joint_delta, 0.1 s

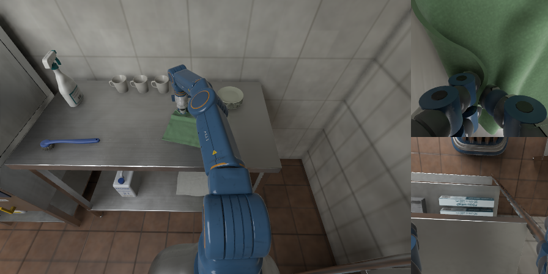R joints -42 35 -15 116 -14 41 -50, 379 11 1101, 0 0 -100, 0 100 0, 115, tips 0 -72 116, 15 70 117, -15 70 117. L joints 93 70 -56 32 63 69 -23, -146 800 940, -1 9 -100, 14 -99 -9, 0, tips 0 10 117, 15 -8 120, -16 -9 120. Torso joints 310. Camera -21 75 1638, -1 62 -79, 100 1 0

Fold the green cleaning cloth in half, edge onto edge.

L505497501491500503503500t500493497i500502499m500502499
